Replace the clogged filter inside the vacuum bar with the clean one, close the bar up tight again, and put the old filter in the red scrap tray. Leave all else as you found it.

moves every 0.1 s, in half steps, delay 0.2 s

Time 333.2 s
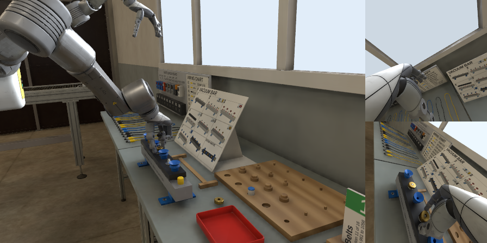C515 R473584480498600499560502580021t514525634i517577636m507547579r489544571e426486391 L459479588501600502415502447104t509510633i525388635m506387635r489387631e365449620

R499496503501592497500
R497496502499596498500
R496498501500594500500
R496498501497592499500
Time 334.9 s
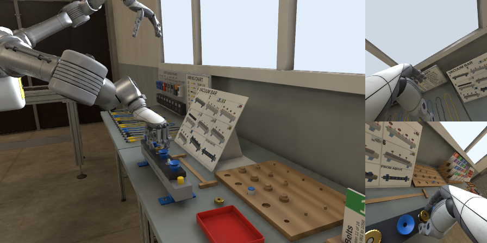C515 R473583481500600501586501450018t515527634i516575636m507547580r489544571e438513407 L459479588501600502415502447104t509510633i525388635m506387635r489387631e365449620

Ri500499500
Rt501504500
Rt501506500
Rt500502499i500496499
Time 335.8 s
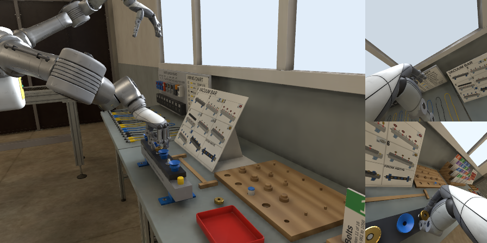C515 R473583481499600500592501460011t516532634i517571636m507547578r489544569e436510403 L460479588501600502415502447104t509510633i525388635m506387635r489387631e365449619

R496498501502414499500t501510497i502489497m500500497r500500497
R496498501503406501500t501511497i502488497m500500497r500500497e462426456
R497496502503404501500t501511497i502487497m500500497r500501497
R497496502503404501500t501511497m500500497r500501497
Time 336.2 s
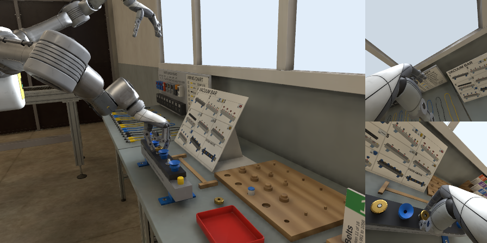C515 R473583481499600499599501513010t516532634i516571636m507547574r489544565e429498394 L459479588501600502415502447104t509510633i525388635m506387635r489387631e365449620

R497498499503406501500t500511497m500500497r500501497
R497498499503414501500t500511497m500500497
R497496499501424502500t500511497m500501497r500501498
R498496501501440502500t500511497
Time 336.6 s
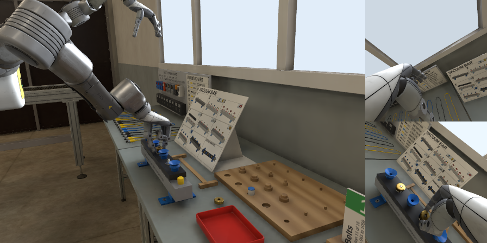C515 R473583480500600498569501572010t516532634i516571636m507547570r489545562e426487391 L459479588501600502415502447104t509510633i525388635m506387635r489387631e365449620

R498496501503456501500t500511497r499502499
R497496502502474499500t500511497
Rt500512497
Rt500510498i502490497
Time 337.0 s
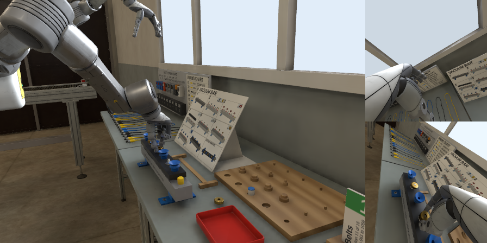C515 R473583480499600500537500593011t515532634i516570636m507548568r489547560e428481394 L459479588501600502415502447104t509510633i525388635m506387635r489387631e365449620

Rt500507499i501494498
Rt500506499i501495499m499500502r501499502
R496498501t500506499m499500503r501498503
Rt500504499i501497499m500500501r500499501
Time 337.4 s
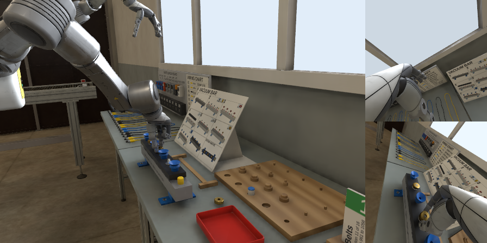C515 R473583480500600500535501594012t515531634i516570635m507548568r488547560e429481395 L459479588501600502415502447104t509510633i525388635m506387635r489387631e365449620

Rt500501500i500499500m501500499r499501499
Rt500499500i500500499m501500498r499502498
hold
Rt500499500i500501500r500500499
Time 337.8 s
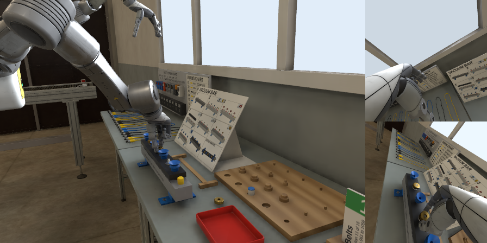C515 R473583480500600500535501594013t515531635i517571636m507548569r488547561e429481395 L459479588501600502415502447104t509510633i525388635m506387635r489387631e365449620

Rt500499500
Rt499496499i500504500
Rt499495500i500504500m499499505r501498504
Ri500504500m499498507r501497507
Rt500498500m499499509r501498508
R497498499500506500500m500500507r500499506
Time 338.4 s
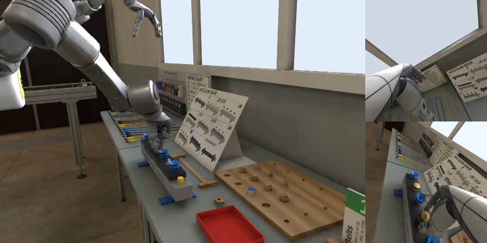C515 R473583480500600499535501594020t514526634i516575635m507547571r489546562e429481395 L459479588501600502415502447104t509510633i525388635m506387635r489387631e365449620

R497498499500518500500m500501504r500499504
R496498501500534500500m500500502r500499503
R494498502500552500500m500500502
R496498501500568500500
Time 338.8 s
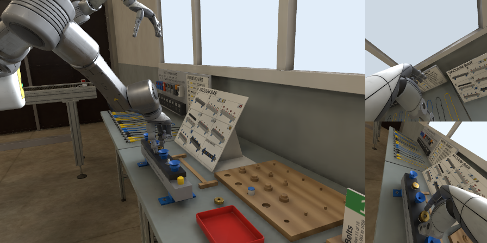C515 R473583480499600499543501591021t514525634i517577636m507547579r489543570e427483393 L459479588501600502415502447104t509510633i525388635m506387635r489387631e365449620

R497498502502580499500m500501501e501540497
R498498504501588497500
R498498504501594497500
R497498502500596500500
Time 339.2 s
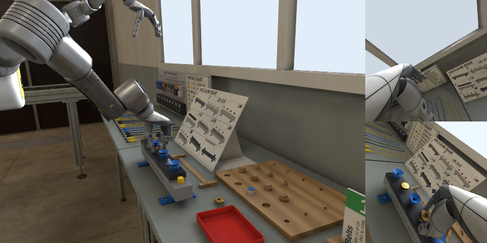C515 R473583480499600500581501559021t514525634i517577636m507547580r489543571e427491391 L459479588501600502415502447104t509510633i525388635m506387635r489387631e365449620

R496500501498594501500
R496500501497590499500e546568553
R496500501497580499500
R495498503496568501500
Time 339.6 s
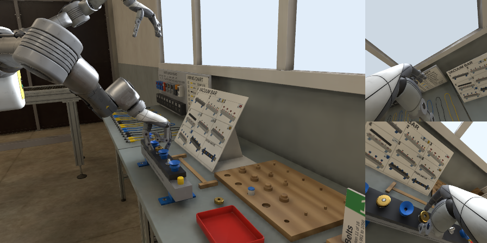C515 R473583481499600502600501497021t514525634i517577636m507547580r489543571e433504398 L459479588501600502415502447104t509510633i525388635m506387635r489387631e365449619

R495498503496552501500
R494498502496536501500
hold
R496498501498506501500
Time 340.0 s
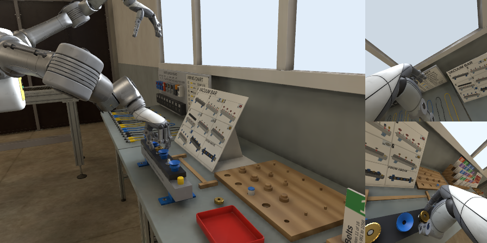C515 R473583481500600502589500454021t514525634i517577636m507547580r489543571e438512406 L459479588501600502415502447104t509510633i525388635m506387635r489387631e365450619

hold
hold
R498498501t501503500i500497500
Rt501505500i500495500
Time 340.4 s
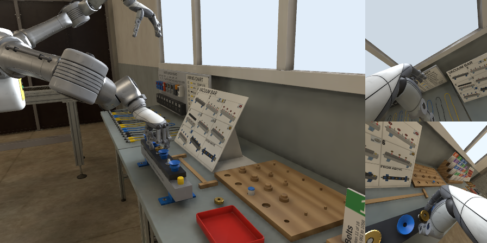C515 R473583481500600501586501449021t514525634i517577636m507547580r489543571e439513407 L459479588501600502415502447104t509510633i525388635m506387635r489387631e365450619

Ri500495500
Rt501504500i500495500
Rt501504500i500494500
Ri500499499
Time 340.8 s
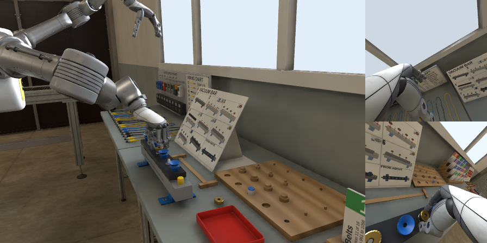C515 R473583481500600501586501449013t515530634i517572636m507547580r489543571e439513407 L459479588501600502415502447104t509510633i525388635m506387635r489387631e365450619

Rt500499500i500497499
Rt500504499i500493498m500500499r500500499
Rt500508498i501488498m500500496r500500497
Rt501511497i502486497
R496498501500494500500t501510497m500500497r500500497
R496498501500482500500t501511497m500500497r500500497
R496498501500466500500t501510497m500500497r500500497
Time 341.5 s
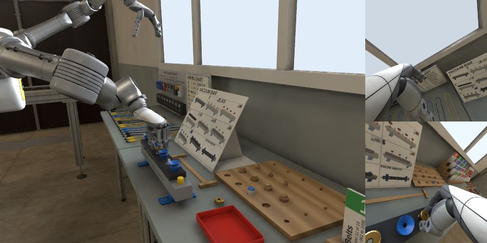C515 R473583481500600501586501450011t515531634i516571636m507547577r489543568e439512406 L459479588501600502415502447104t509510633i525388635m506387635r489387631e365450619

R496498501500448500500t500510498m500500497r500500497
R496498501500432500500t500510498m500500497r500501497
R496496501500418500500t500509498m500500497r500501497e464436452
R496498501503410501500t501510497m500500497r500501497
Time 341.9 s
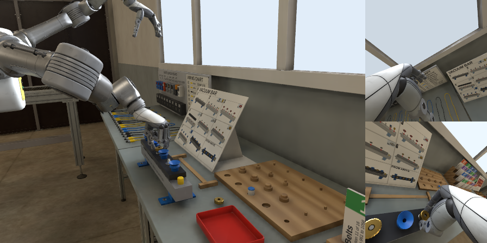C515 R473583481499600500597501475011t516532634i516571636m507548573r489543565e435506400 L459479588501600502415502447104t509510633i525388635m506387635r489387631e365450619

R496498501503404501500t500510497i502487496m500500497r500501498
R496498501503404501500t500510497m500501497
R497498499503406501500t500509498r500502499
R496498501503410501500t500509498
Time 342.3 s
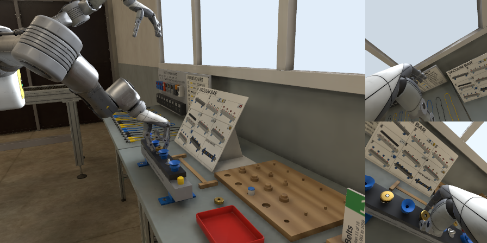C515 R473583481499600499593501538011t516532634i516571636m507548569r489545561e427493392 L459479588501600502415502447104t509510633i525388635m506387635r489387631e365449620

R496498501503418501500t500510498
R497498499503430501500t500510498
R497496499503448501500t500510498
R496496501500464500500t500510497
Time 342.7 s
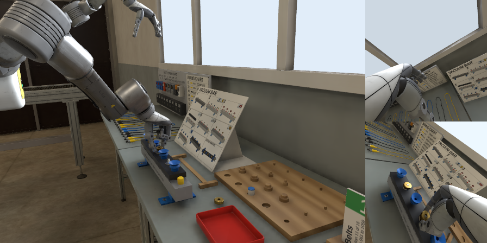C515 R473584481500600499554501584012t515532634i516570635m507549568r489546560e427484392 L459479588501600502415502447104t509510633i525388635m506387635r489387631e365449620

R496498501500482500500t500510497
Rt500510497
Rt500510497
Rt500510498
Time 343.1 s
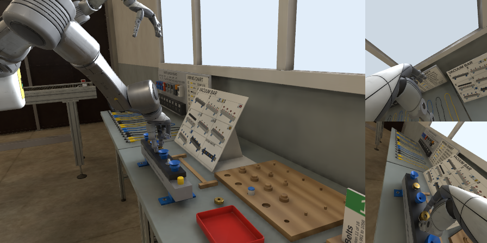C515 R473583480499600500535500594012t515531634i517570635m507549568r489546560e429481395 L459479588501600502415502447104t509510633i525388635m506387635r489387631e365449620

Rt500506499i501493499
Rt500501500i500499500
Rt500499500i500501500
hold
Rt500499500i500500499
Rt500499500i500501500
Rt499496500i500504500
Ri500504500
Rm500499504r500499503
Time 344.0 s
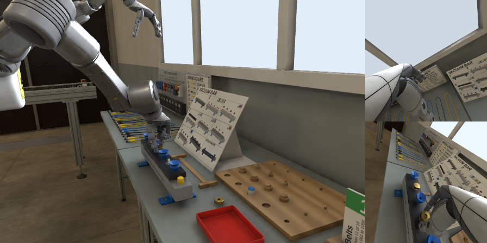C515 R473583480499600500535501594015t515529634i516572635m507549568r489546560e429481395 L459479588501600502415502447104t509510633i525388635m506387635r489387631e365449620

Rt500498500m500499506r500498506
R498498501500504500500i500501500m500500506r500497507
R498498501500518500500m499500507r500498507
R496498501500534500500m499500506
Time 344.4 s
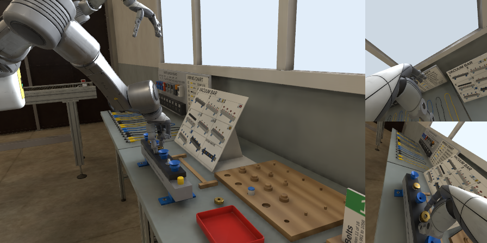C515 R473583480499600500535501594020t514526634i516576635m507547573r489545565e429481395 L459479588501600502415502447104t509510633i525388635m506387635r489387631e365449620

R494500499499552498500m500499504r500500503
R496498501499568498500m500500502
R497498502502582499500e501540497
R498498504502590499500m500500501
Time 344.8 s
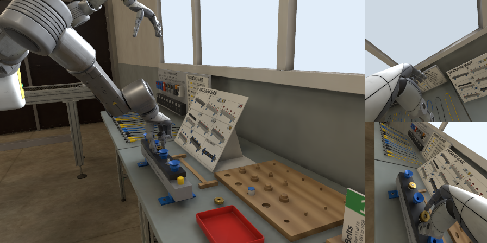C515 R473583480499600499560502580021t514525634i516577635m507547579r489543571e426487391 L459479588501600502415502447104t509510633i525388635m506387635r489387631e365449620

R498496504501594497500
R497496502499594498500
R496498501498594501500
R496500501498588501500
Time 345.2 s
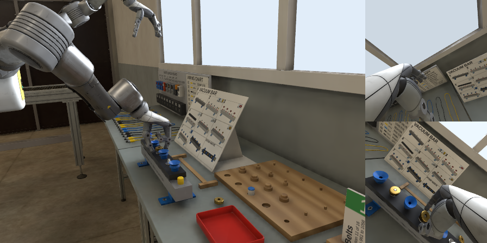C515 R473583481499600501596500529021t514525634i516577635m507547580r489543571e429496394 L459479588501600502415502447104t509510633i525388635m506387635r489387631e365449619

R496500501497580499500e543560555
R496500501496568501500
R497498502496554501500
R494498502496536501500
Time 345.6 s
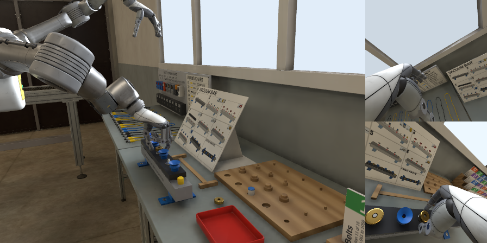C515 R473583481500600502595501470021t514525634i516577635m507547580r489543571e437508403 L459479588501600502415502447104t509510633i525388635m506387635r489387631e365449619

R496498501496518501500
hold
hold
hold
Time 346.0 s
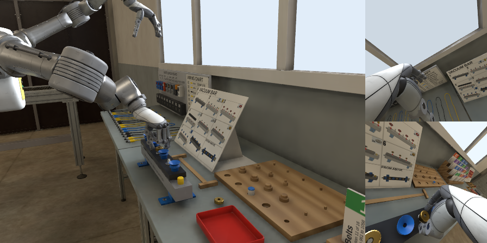C515 R473583481500600501586500449021t514525634i516577635m507547580r489543571e439512407 L459479588501600502415502447104t509510633i525388635m506387635r489387631e365449619

Rt501502500i500498500
Rt501504500i500496500
Rt501504500i500496500
Rt501504500i500495500
Rt501503500i500495500
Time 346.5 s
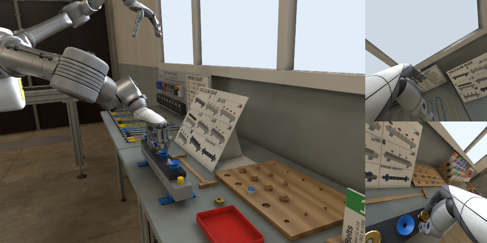C515 R473583481500600500586500449016t515528634i517574635m507547580r489543571e439512407 L459479588501600502415502447104t509510633i525388635m506387635r489387631e365449619

Rt501503500i500495500
Rt500501500i500498500
Rt500504499i500494498m500500499r500500499
Rt500509498i501490497m500500497r500500497
Rt501510497i502489497m500500496
R496498501500494500500t501511497i502489497r500500497
R496498501500482500500t501511497m500500497r500500497
R497498502500466500500t500510498m500500497r500500497
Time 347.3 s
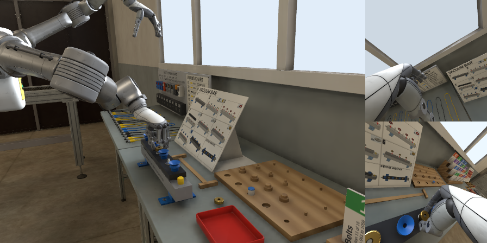C515 R473583481499600500586501450011t515531634i517571635m507547576r489543568e439512407 L459479588501600502415502447104t509510633i525388635m506387635r489387631e365449619

R498498501502448499500t500510498i501488497m500500497r500500497
R498498501503432501500t500510498m500500497r500501497
R497496499503420501500t500510497m500500497r500501497
R497496499500412500500t501511497m500500497r500501497e462428456
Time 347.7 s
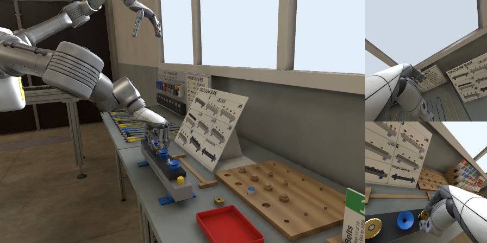C515 R473583481499600500597500476011t515531634i516570635m507547573r489543564e435505400 L459479588501600502415502447104t509510633i525388635m506387635r489387631e365449619

R496498501502406499500t500511497i502489497m500500497r500501498
R496498501503404501500t500510497m500501498
R496496498503404501500t500510497m500501498r499502499
R496498498501410502500t500510497m500501499
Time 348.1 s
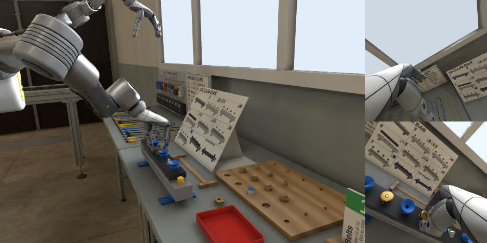C515 R473583481500600499593501537011t515531634i516570635m507547569r489545561e428492392 L459479588501600502415502447104t509510633i525388635m506387635r489387631e365450619

R497498499501420502500t500510498m500501499
R498496501503432501500t500509498
R497494499503448501500t500510498e519464524
R497494499503464501500t500510497
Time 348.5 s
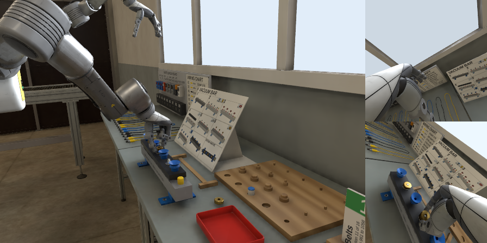C515 R473583481499600498554502584012t515532634i516570635m507549568r488547560e427484392 L459479588501600502415502447104t509510633i525388635m506387635r489387631e365450619

R497496502500482500500t500510497
R496496501t500510497
Rt500511497
Rt500510497
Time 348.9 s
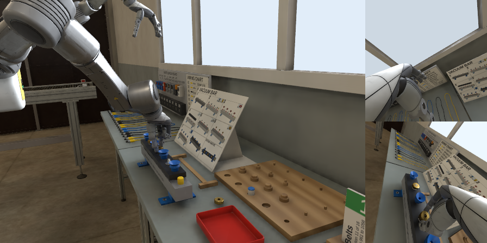C515 R473583480499600500535500594012t515531634i517570635m507549567r488547560e429480395 L459479588501600502415502447104t509510633i525388635m506387635r489387631e365449619

Rt500506499i501493499
Rt500501500i500499500
Rt500499500i500501500
hold
Rt500499500
Rt500499500i500501500
Rt499496500i500504500
hold
Rm500499503r500499503
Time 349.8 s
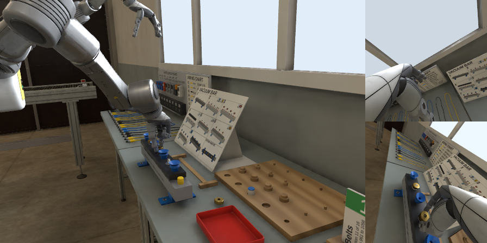C515 R473583480499600499535501594015t515530634i516573636m507549567r488547560e429480395 L459479588501600502415502447104t509510633i525388635m506387635r489387631e365449619

Rt500498500m500499506r500499505
R497498502500504500500m500499506r500499506
R497498502500518500500m500500507r501499506
R496500501500534500500m500500506r501499505
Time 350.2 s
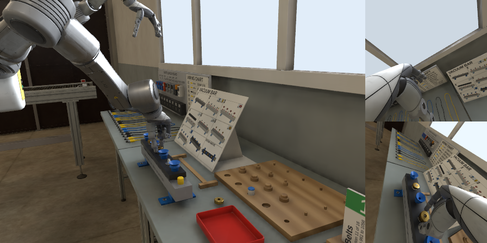C515 R473583480499600499535501594020t515526634i516576636m507548572r489546564e428480395 L459479588501600502415502447104t509510633i525388635m506387635r489387631e365449619

R494500499500552500500m499500505r500498504
R496498501500566500500
R497498502501580497500m500500502
R498498501501590497500r500500501
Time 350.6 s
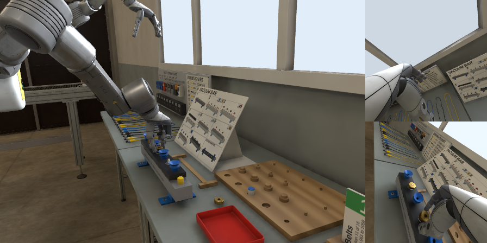C515 R473583480499600499560502580020t514525634i516577636m507547579r489544570e426485392 L459479588501600502415502447104t509510633i525388635m506387635r489387631e365449619

R497498502501596497500m500500501
R497498502500596500500
R497498502499594498500e542568544
R497498502497588499500
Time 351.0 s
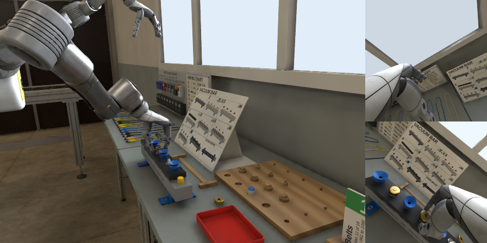C515 R473583481499600501596501529020t514525634i517577636m507547580r489543571e429496394 L459479588501600502415502447104t509510633i525388635m506387635r489387631e365449619

R496500501497580499500
R494502502497568502500
R496500501496552501500e532538546
R496500501496536501500
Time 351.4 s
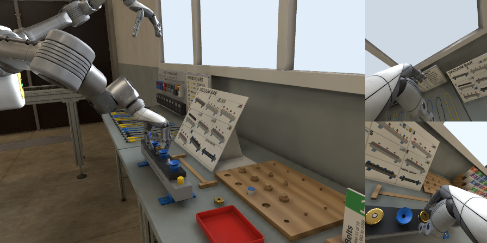C515 R473583481500600502595501469020t514525634i517577636m507547580r489543571e436508403 L459479588501600502415502447104t509510633i525388635m506387635r489387631e365449620

hold
R497498502498506501500
hold
hold
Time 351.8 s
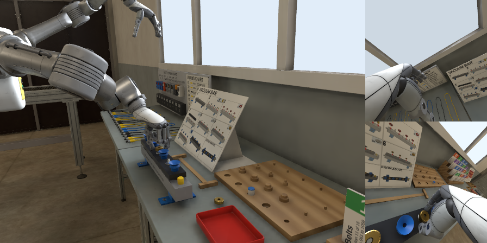C515 R473583481500600501587501450020t514525634i517577636m507547580r489543571e439510407 L459479588501600502415502447104t509510633i525388635m506387635r489387631e365449619

Rt500502501i499496500
Rt501504501i500494500
Rt501504500i500494500
Rt501506500i500493500
Rt501505500i500498500
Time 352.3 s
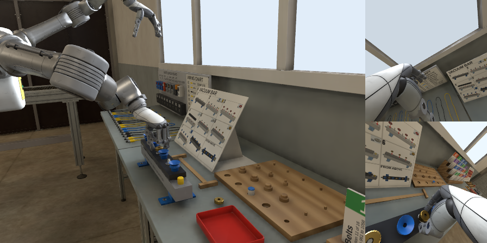C515 R473583481500600501586501449016t515528635i516573636m507547580r489543571e439511407 L459479588501600502415502447104t509510633i525388635m506387635r489387631e365449619

Ri500499499
Rt500503499i501493498
Rt500507498i501487497m500500497r500500497
Rt501511496i502484496
Rt501511497m500500496r500500497
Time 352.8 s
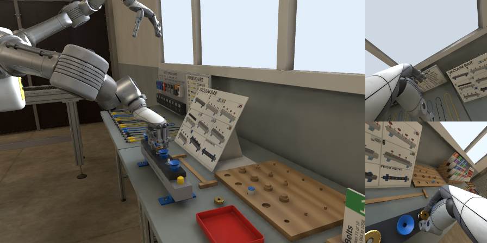C515 R473583481500600501586501449012t515531635i516571636m507547580r489543571e439511407 L459479588501600502415502447104t509510633i525388635m506387635r489387631e365449619

R496498501500494500500t501511497m500500497r500500497
R496498501500482500500t500511497i502487496m500500497r500500497
R496498501500466500500t500511497m500500497r500500497
R497496502500448500500t500511497m500500497r500501497
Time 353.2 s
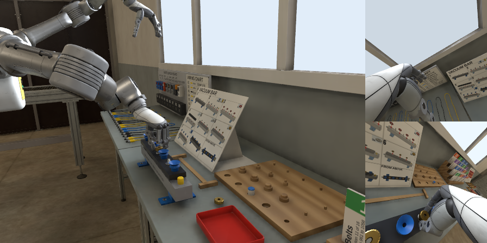C515 R473583480499600500589501454011t515531634i516570636m507548575r489544566e439510406 L459479588501600502415502447104t509510633i525388635m506387635r489387631e365449619

R497496502500432500500t500510497m500500497r500501497
R497496502502418499500t500510497m500500497r500501497
R494496502503410501500t500510497m500500497r500501497
R494496502503404501500t500511497m500500497e462430463
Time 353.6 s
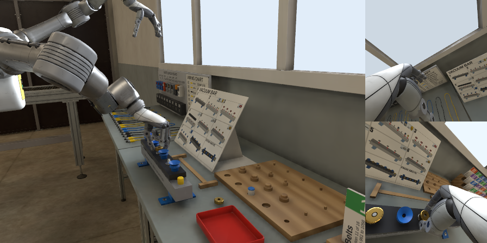C515 R473583481499600499600501497011t515531634i516570636m507548571r489545563e433502398 L459479588501600502415502447104t509510633i525388635m506387635r489387631e365449619

R494496502503404501500t500510498m500501497r500501499
R496496501503404501500t500510498r500501499
R497496499501410502500t500510498
R497496499503418501500t500510498
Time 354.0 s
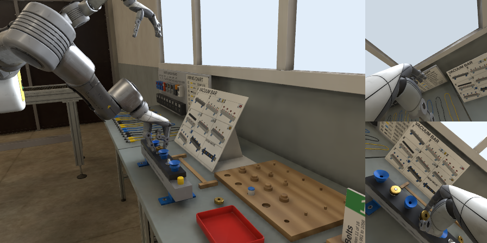C515 R473583481499600499580501560011t516532634i516570636m507548568r489546561e427489392 L459479588501600502415502447104t509510633i525388635m506387635r489387631e365450619

R497496499503432501500t500509497e515462519
R497494499503448501500t500510497
R497494499500464500500t500510497
R496494501500482500500t500510498
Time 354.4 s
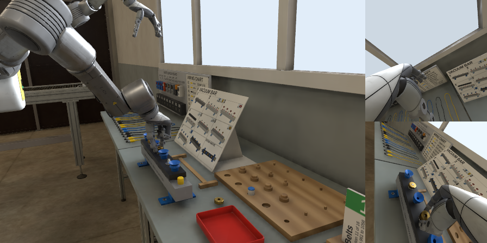C515 R473583480499600499542501591012t515532634i516570635m507549567r489546560e428481394 L459478588501600502415502447104t509510633i525388635m506387635r489387631e365449620

Rt500510498
Rt500510497
Rt500510497
R496498501t500510497
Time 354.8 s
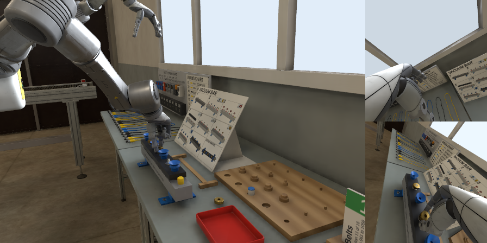C515 R473583480499600500535501594011t515532634i516570635m507549567r489546560e429479395 L459479588501600502415502447104t509510633i525388635m506387635r489387631e365449619

Rt500510497
Rt500510497
Rt500510498
Rt500507498i502490498
Rt500502500i500497500
Rt500499500i500501500
hold
Rt500499500
Rt500499500i500500499
Rt499497500i500503500
Rt499495500i500506500m500500502r500499504
Ri500505500m500498507r500499506
Ri500502500m500499509r500499507
